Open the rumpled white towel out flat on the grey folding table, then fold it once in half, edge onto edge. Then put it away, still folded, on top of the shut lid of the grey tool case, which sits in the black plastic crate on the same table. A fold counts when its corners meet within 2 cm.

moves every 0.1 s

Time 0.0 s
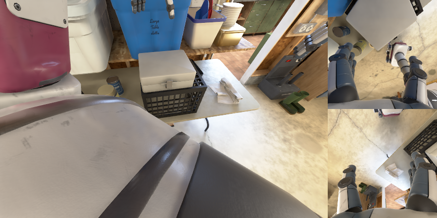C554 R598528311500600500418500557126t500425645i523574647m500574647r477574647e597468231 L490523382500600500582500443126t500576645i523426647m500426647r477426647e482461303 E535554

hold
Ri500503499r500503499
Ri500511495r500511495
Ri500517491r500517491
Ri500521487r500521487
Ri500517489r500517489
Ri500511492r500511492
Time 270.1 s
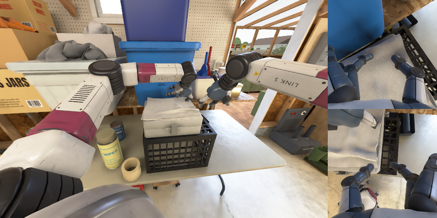C528 R551554371487582556596497527039t500471645i523602630m500527647r477603629e587519265 L527562413504577564589526463042t500531645i523398629m500471647r477401632e450518348 E538528

R498502504503487490500 Lt500503501
R498501503502489491500
R498502502502491493500
R498504504501494496500
R498506505501496498500
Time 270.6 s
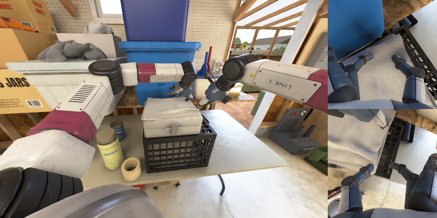C528 R550555373488581557586480546039t500471645i523602630m500527647r477603629e585520266 L527562413504577564589526463043t500531645i523398629m500471647r477401632e450518348 E538528

R498509506
R498513506 Lt500502500
R498513504
R498511502
R499509501
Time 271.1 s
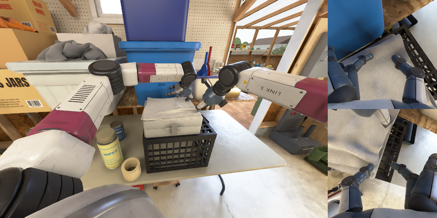C528 R549561375487581557585480548039t500471645i523602630m500527647r477603629e584523268 L527562413505577564589526463043t500531645i523398629m500471647r477401632e450518348 E538528

R500508501
R501505498
R501503496500500499500 Lt500501501
R501502495
R501501494
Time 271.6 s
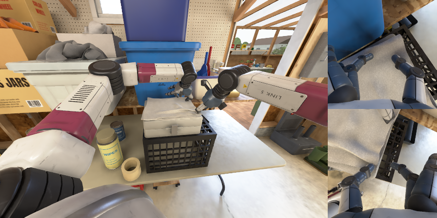C528 R549563375488581558585479548038t500472645i523602630m500527647r477603629e586523267 L527562413505577564589526463043t500531645i523398629m500471647r477401632e450518348 E538528

R501501494
R501502494t500498500 Lt500501500
R500502494
R501501494t500497500
R501501494
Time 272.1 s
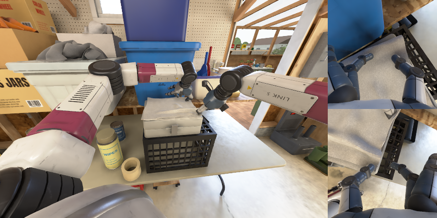C528 R549563371488581558585479547038t500472644i523602630m500527647r477603629e589522265 L527562412505577564589526463043t500531645i523398629m500471647r477401632e450518348 E538528

R501501495t500496501
R500501497
Rt500496501
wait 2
Rt500496501
R501497500t500487501m500508500
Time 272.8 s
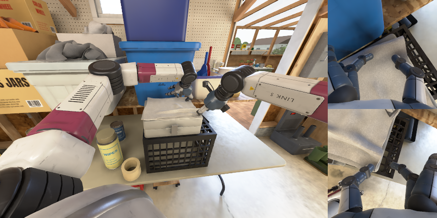C528 R549563370488581558585479547038t500471645i523602630m500527647r477603629e590522264 L527562412505577564589526463043t500531645i523398629m500471647r477401632e450518348 E538528

R502490502t500476500m500517500 Lt500500499
R500487503501500501500t500474499 Lt500499500
R495488505503499502500t500483499 Lt500500501
R490491506506499502500t500498499 L500501502t500500501
R484493507509498503500t500505500 L499501503
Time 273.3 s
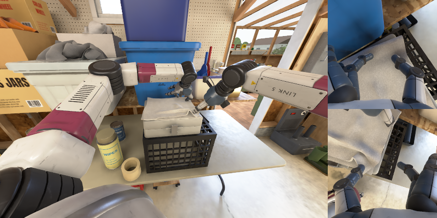C528 R548558371486579560585479548078t500448645i523602630m500543647r477603629e589521264 L527562413505577564589526463042t500531645i523398629m500471647r477401632e450518348 E538528

R481495507510498504500 L499501504
R483498506509498504500 L499501505
R485500506506499503500 L499502504
R487503505503500502500 Lt500501500
R486505505 L499501502
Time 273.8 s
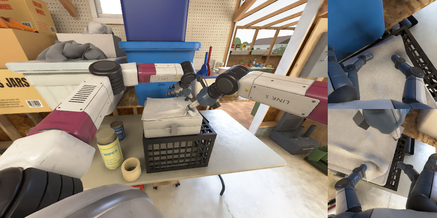C528 R539556375480569570586478546073t500453645i523602630m500544647r477603629e589522265 L527562414505577564589526463042t500531645i523398629m500471647r477401632e450518348 E538528

R487507505
R489509504
R493509503
R497508502
R499508501
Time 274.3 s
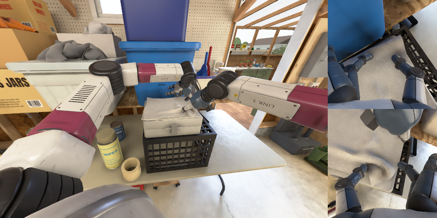C528 R534561376480569570586478546073t500453645i523602630m500544647r477603629e586524267 L527562414505577564589526463043t500531645i523398629m500471647r477401632e450518348 E538528

R499507499 Lt500500499
R499504496
R499502494
R498502493
R498502493
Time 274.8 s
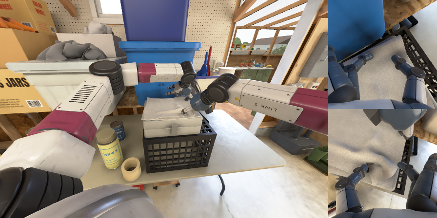C528 R533562374480568570586478546071t500455645i523602630m500544647r477603629e588523266 L527562414505577564589526463042t500531644i523398629m500471647r477401632e450518348 E538528

R498502492 Lt500500501
R498502492
R498502492t500497501
R497501493
R498501493t500496500
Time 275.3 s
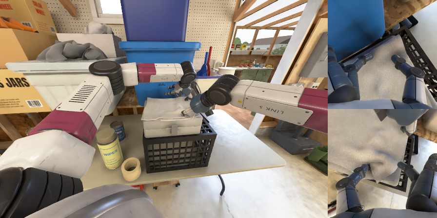C528 R532562371480568570586478546070t500456645i523602630m500544647r477603629e590522265 L527562414505577564589526463042t500530645i523398629m500471647r477401632e450518348 E538528

R498501494t500496500
R499501497t500496500 Lt500501501
Rt500496500
hold
Rt500496500 Lt500501500
R499497499 L500497500e501502501
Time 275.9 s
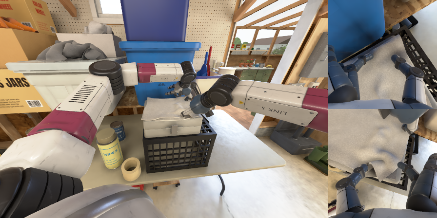C528 R532562369480568570586478546072t500455645i523602630m500544647r477603629e591521264 L527562414505577564589526463042t500531645i523398629m500471647r477401632e450518348 E538528

R499490498t500495500 L499488500
R499484499t500496499 L495482498500501500500
R499482499t500500499 L490481494500503501500
R499486500500501501500t500502500 L482484489500506501500
R500492501499504504500t500503500 L473487484499509502500
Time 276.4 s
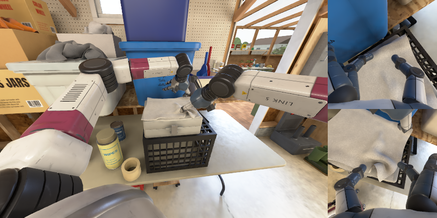C528 R531555368480568570587479545074t500452645i523602630m500544647r477603629e590518263 L521554411508577563586527457043t500531645i523398629m500471647r477401632e444516347 E538528

R500497501498507506500 L465489479499512503500
R500498501497509508500 L459488476499514503500t500499500
R501498501496510510500 L457490472498515503500
R501499502495512512500 L457493468498516503500
R501499502495513512500 L460498465498516504500
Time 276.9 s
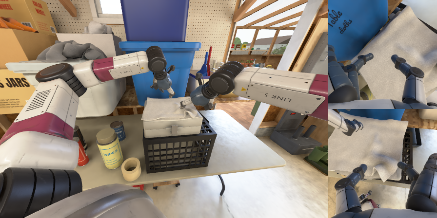C528 R532554369480570569596498529073t500454645i523602630m500544647r477603629e589518264 L500549396520578559570530436042t500531645i523398629m500471647r477401632e417520340 E538528

R501499502495513512500 L463503462498516505500
R501498502495513512500 L467507461497515505500
R501499502495513512500 L471509462497514505500
R501499503495514512500 L475510466498512504500
R502499503495514512500 L480509472498510504500
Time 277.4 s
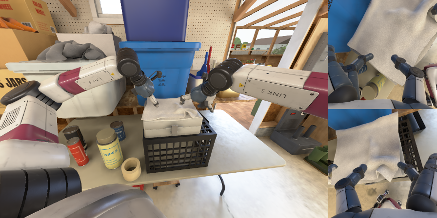C528 R532553370481572567598522503073t500454645i523602630m500544647r477603629e587518265 L485553376528581551550533420042t500531645i523398629m500471647r477401632e397532330 E538528

R502499502495513512500 L486509479498507503500
R501500501495513513500 L491510486498505502500
R501500502495512512500 L495512492
R501500502496511510500 L498513496
R500501501497510509500 L499513497
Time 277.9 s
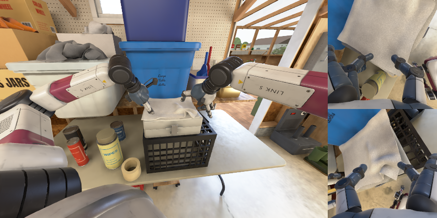C528 R533553371481574564589541480073t500454645i523602630m500544647r477603629e585519266 L481559370529583548544533416042t500531645i523398629m500471647r477401632e392537326 E538528

R501501501497508507500 L499512498
R501504500498505505500 L500509499
R500510500
R501514500
R500513500500500500500 Lt500501500
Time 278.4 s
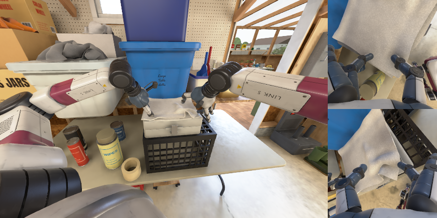C528 R533558371480574564585546473073t500454645i523602630m500544647r477603629e586520266 L481562370529583548544533416041t500530645i523398629m500471647r477401632e391539325 E538528

R500510500
R500508500
R500506500 L499500500t500502500
L497501500
L495501500
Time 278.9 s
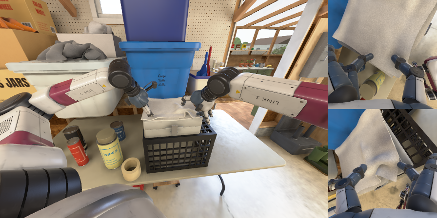C528 R533560371480574564585546473072t500454645i523602630m500543647r477603629e586522266 L480562370529583548544533416042t500531645i523398629m500471647r477401632e391539325 E538528

Rm500501500 L494501500
L494500500
L494500500
Rm500502500 L495501500
Rm500503500 L495501501
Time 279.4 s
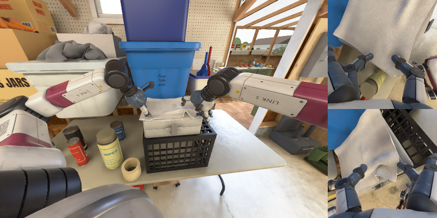C528 R533561371480574564585546473072t500454645i523602630m500543647r477603629e586522266 L478562370529583548544533416043t500531645i523398629m500471647r477401632e389541323 E538528

L495500501
hold
R500501500
Rm500504500
L500501500
hold
L500502500
R500502500m500505500
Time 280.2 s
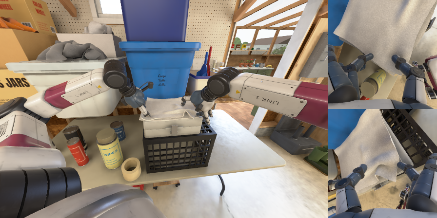C528 R533561371480574564585546473072t500454645i523602630m500543647r477603629e587522266 L477562370529583548544533416043t500531645i523398629m500471647r477401632e388542322 E538528

L500502500t500499500
L499502501
R500501501 L498502501
Rm500506500 L496501501
L495501501
L495501501t500501501
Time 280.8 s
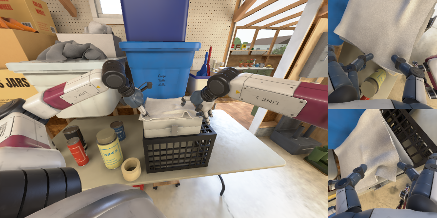C528 R533561371480574564585546473072t500454645i523602630m500543646r477603629e586522266 L475562370529583548544533416042t500531645i523398629m500471647r477401632e388543321 E538528

Rm500506500 L496501501
Rm500507500 L496502501
L495502501
L495502501r500496496
L495502501
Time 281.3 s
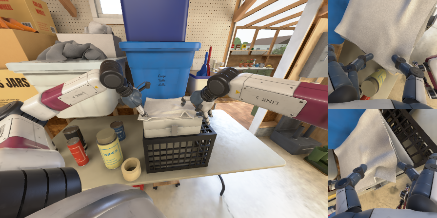C528 R533561371480574564585546473072t500454645i523602630m500543646r477603629e586522267 L474562370529583548544532416043t500531645i523398629m500471647r477401632e387545320 E538528

Rm500508500 Lr500497498
Lt500499500
Lr500496497
Lr500498498
Lt500499499
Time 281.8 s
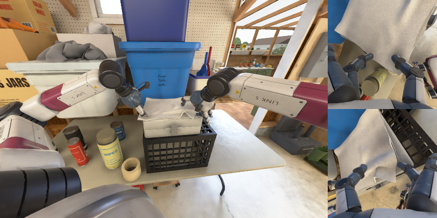C528 R533561371480574564585546473072t500454645i523602630m500543646r477603629e586522267 L473562370529583548544532416043t500531645i523398629m500471647r477398630e387545320 E538528

Rm500509500
R501498501 Lr500498498
R501492500 Lr500497497
R500487500
R498484499m500498500
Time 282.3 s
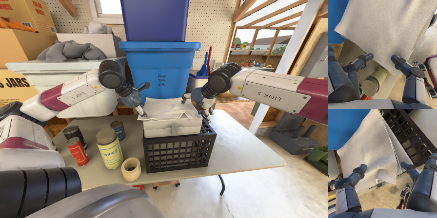C528 R533557371480574564585546473080t500454645i523602630m500551647r477603629e586521266 L473562370529583547544533416041t500530644i523398629m500471647r477400631e386545320 E538528

R492487496m500494500 Lt500501501
R485493494
R482497493m500496500
R484500494
R489503495 Lt500502501
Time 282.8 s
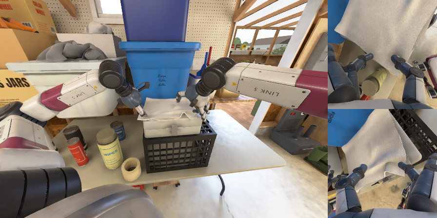C528 R526554368480574564585546473074t500454645i523602630m500545647r477603629e584517266 L473562370529583548544533416041t500530645i523398629m500471647r477400631e387545320 E538528

R494506498
R498507501
R500508502
R501507502
R502505502 Lt500503500
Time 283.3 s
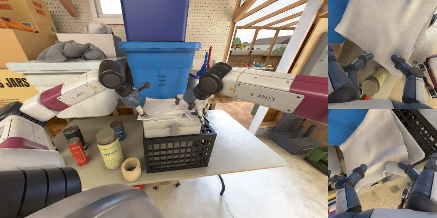C528 R525558368480574564585546473074t500454645i523602630m500545647r477603629e584518267 L473562370529583547544533416041t500530645i523398629m500471647r477400631e386545320 E538528

R503504503
R504504503
R504504502
R504503502
R504503502
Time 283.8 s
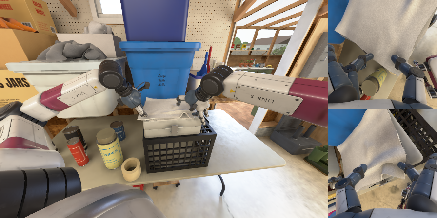C528 R527559369480574564585546473073t500454645i523602630m500544647r477603629e584520267 L473562370529583548544533416042t500530645i523398629m500471647r477400631e387545320 E538528

R505502502
R506501502
R507501502 Lt500503501
R507501502
R506501501m500503500
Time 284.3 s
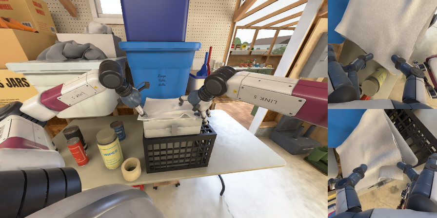C528 R530560370480574564585546473071t500454645i523602630m500542646r477603629e586521266 L473562370529583548544533416042t500530645i523398629m500471647r477400631e387545320 E538528

R506501501
R506500502m500504500
R504500502
hold
R501501500m500504500
Lt500504501
